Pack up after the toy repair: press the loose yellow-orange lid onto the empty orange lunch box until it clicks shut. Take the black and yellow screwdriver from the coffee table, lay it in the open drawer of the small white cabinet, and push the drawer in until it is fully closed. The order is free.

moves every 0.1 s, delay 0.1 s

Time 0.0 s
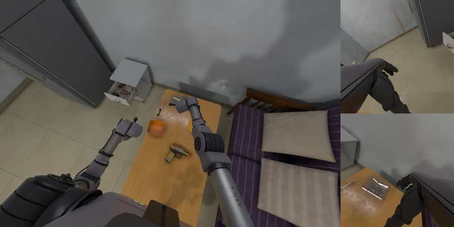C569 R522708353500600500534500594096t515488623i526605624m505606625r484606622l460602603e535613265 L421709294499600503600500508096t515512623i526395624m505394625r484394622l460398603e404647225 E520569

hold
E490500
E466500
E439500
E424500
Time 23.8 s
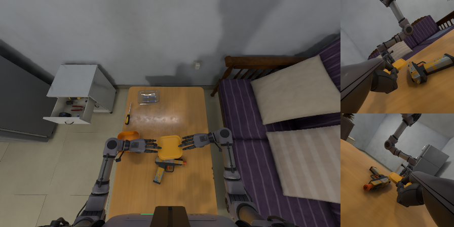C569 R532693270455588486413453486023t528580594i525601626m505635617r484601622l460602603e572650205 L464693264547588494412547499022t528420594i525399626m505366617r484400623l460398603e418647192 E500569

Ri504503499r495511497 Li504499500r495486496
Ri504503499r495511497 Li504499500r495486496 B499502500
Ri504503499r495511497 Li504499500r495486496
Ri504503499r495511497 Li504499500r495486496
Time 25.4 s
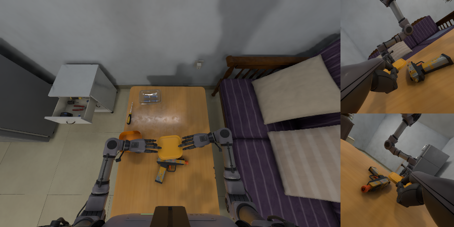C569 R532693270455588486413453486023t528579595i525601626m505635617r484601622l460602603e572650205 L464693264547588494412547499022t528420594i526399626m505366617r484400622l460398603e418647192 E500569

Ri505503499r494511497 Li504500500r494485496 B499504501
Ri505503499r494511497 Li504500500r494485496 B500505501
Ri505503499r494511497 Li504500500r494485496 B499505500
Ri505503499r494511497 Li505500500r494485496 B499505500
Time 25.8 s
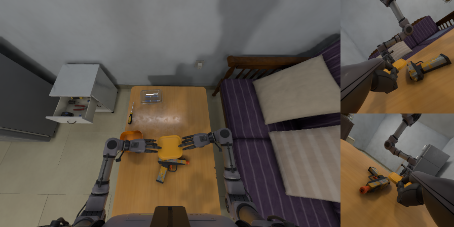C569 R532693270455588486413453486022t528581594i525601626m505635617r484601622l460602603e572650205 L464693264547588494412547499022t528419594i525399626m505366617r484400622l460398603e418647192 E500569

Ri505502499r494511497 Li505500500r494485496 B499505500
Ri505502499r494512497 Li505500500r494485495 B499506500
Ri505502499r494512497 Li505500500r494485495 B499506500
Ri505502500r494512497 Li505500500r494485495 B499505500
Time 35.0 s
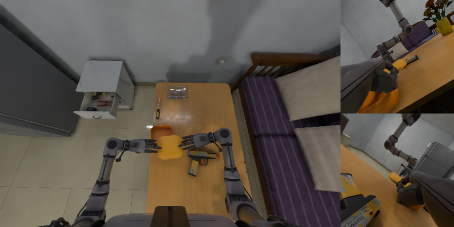C569 R532693270455588486413453487023t528580595i526602626m505635617r484602622l460602603e572651205 L464693264547588494412547499021t528419593i525400626m505366617r485402623l460398603e418647192 E500569

Ri510502499r488510497 Li501497499 B499504500
Ri510502499r488510497 B499504500
Ri511502499r488510497 Li501497500 B499504500
Ri511503499r488510497 Li501497500r499489498 B499504500
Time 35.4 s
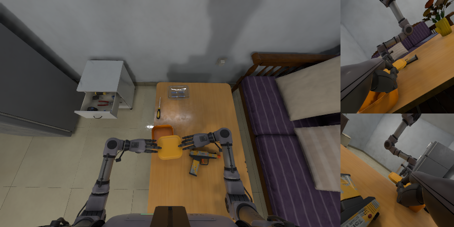C569 R532693270455588486413453487023t528579595i525601626m505635617r484602622l460602603e572651205 L464693264547588494412547499021t528418593i525400626m505366617r485402623l460398603e418647192 E500569

Ri511503498r488510497 Li501497500 B499504500
Ri511503499r488511497 Li501497499 B500503501
Ri511502499r488511497 Li501497499 B500502501
Ri511502499r488510497 Li501497499 B500502500
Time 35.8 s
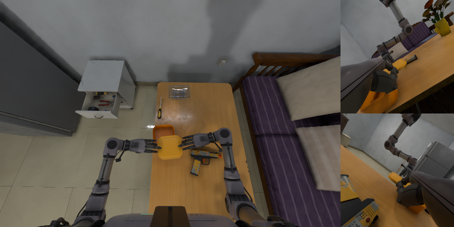C569 R532693270455588486413453486024t528580595i526602626m505635617r484602622l460602603e572650205 L464693264547588494412547499021t528419593i525400626m505366617r485402623l460398603e418647192 E500569

Ri511502499r488510497
Ri511502499r488510497 Li501497500
Ri511503498r488510497 Li501498500r498489497 B499501500
Ri511503498r488511497 Li501498500r498489497
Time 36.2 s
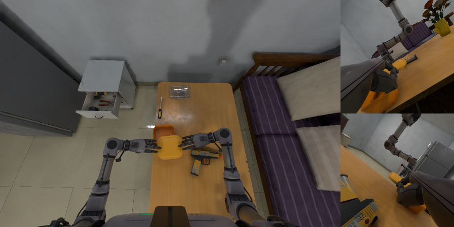C569 R532693270455588486413453486023t528579595i525601626m505635617r484602622l460602603e572651205 L464693264547588494412547499021t528419593i525400626m505366617r485402623l460398603e418647192 E500569

Ri511503498r488511497 Li501497499r498489497
Ri511503498r488510497 Li501498499r498489498 B500502500
Ri511503498r488510497 Li501498499 B500503500
Ri511503498r488510497 Li501497499 B500504500
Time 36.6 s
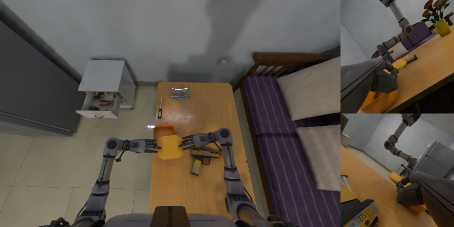C569 R532693270455588486413453486024t528579595i525601626m505635617r484602622l460602603e572651205 L464693264547588494412547499023t528421595i525400626m505366617r485401623l460398603e418647192 E500569

Ri511503499r488511497 Li501497499r498489497 B499505500
Ri511503499r488511497 Li501497499r498489497 B499505500
Ri511503499r488511497 Li501497499r498489497 B499505501
Ri511502499r488510497 Li501497499r498489497 B499504501
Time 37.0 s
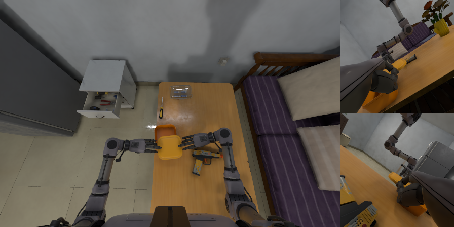C569 R532693270455588486413453486023t528580595i526602626m505635617r484602622l460602603e572650205 L464693264547588494412547499023t528421595i525400626m505366617r485401623l460398603e418647192 E500569

Ri511502499r488510497 Li501497499r498489497 B499503500
Ri511502499r488510497 Li501497499r498489498 B499502500
Ri511503499r488510497 Li501498499r498489498 B500502500
Ri511503498r488510497 Li501498499r498489498
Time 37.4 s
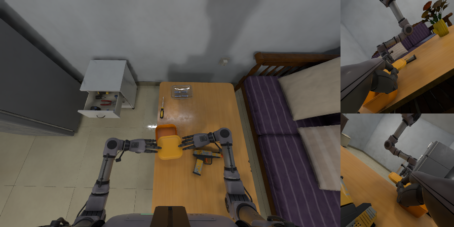C569 R532693270455588486413453486023t528579595i525601626m505635617r484602622l460602603e572651205 L464693264547588494412547499023t528421595i525400626m505366617r485401623l460398603e418647192 E500569

Ri511503498r488510497 Li501497499r498489497
Ri511502499r488510497 Li501497499r498489497
Ri511503499r488510497 Li501497499r498489497
Ri511503498r488510497 Li501497499r498489497
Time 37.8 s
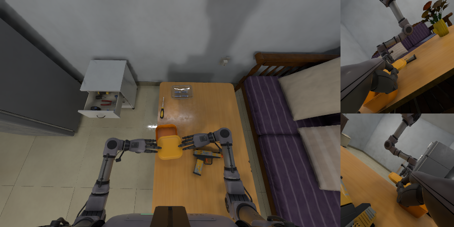C569 R532693270455588486413453486023t528579595i525601626m505635617r484602622l460602603e572651205 L464693264547588494412547499023t528421595i525400626m505366617r485401623l460398603e418647192 E500569

Ri511503498r488510497 Li501497499r498489497
Ri511503498r488510497 Li501497499r498489497
Ri511503498r488510497 Li501497499r498489497
Ri511503498r488510497 Li501497499r498489498
Ri511503498r488510497 Li501497499r498489498
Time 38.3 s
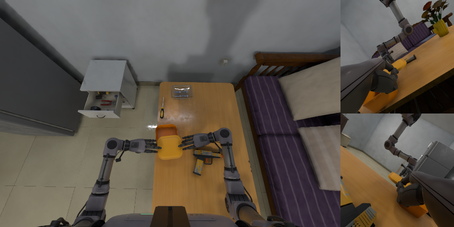C569 R532693270455588486413453486023t528579595i525601626m505635617r484602622l460602603e572651205 L464693264547588494412547499023t528421595i525400626m505366617r485401623l460398603e418647192 E500569

R496500501i511503498r488510498 L503500502i501497499r498489498
R494500506i511503498r488510498 L502499507i501497499r498489497
R492499513i511503498r488510498 L501499513i501498499r498489497
R489498523i511503498r488510497 L498498524i501498499r498489497
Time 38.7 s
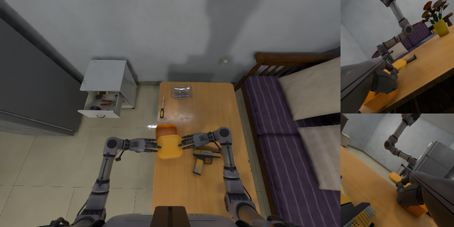C569 R531693272455588486413453487023t528579595i525601626m505635617r484601622l460602603e571651206 L464693266547588494412547499023t528421595i525400626m505366617r485401623l460398603e418647193 E500569

R487498532i511504498r488510497 L496498534i501497499r498488497
R485498539i511504498r488510497 L494498541i501497499r498488497
R485499540i511504498r488510497 L494499542i501497499r498488497
R487504531i511504498r488510497 L496504533i501497499r498488497
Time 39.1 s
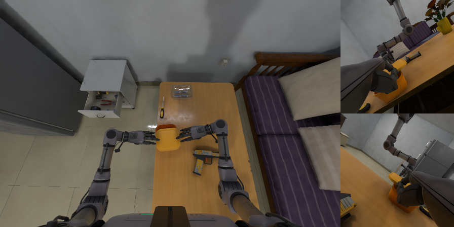C569 R528693285454588486413453487023t528579595i525601626m505635617r484601622l460602603e566651217 L460693279547588494412547499023t528421595i525400626m505366617r485402623l460398603e417649204 E500569

R490510519i511504498r488510497 L499510521i501497499r498488497
R493510508i511504498r488510497 L502510509500501500500i501497499r498488497
R495507501i511504498r488510497 L504506502i501497499r498489497
R495503500i511504498r488510497 Li501497499r498489497
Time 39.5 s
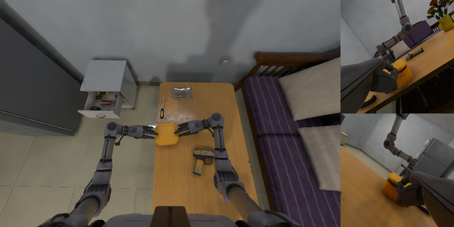C569 R526696292454588486413453487023t528579595i525601626m505635617r484601622l460602603e562650227 L458696286547588493412548499023t528421595i525400626m505366617r485401623l460398603e418649215 E500569

Ri511504498r488510498 Li501497499r498488497
Ri511504498r488510498 Li501497499r498488497
Ri511504498r488510498 Li502497499r498488497
Ri511504498r488510497 Li502497499r498488497
R495501500i511504498r488510497 L505502501i502497499r498488497
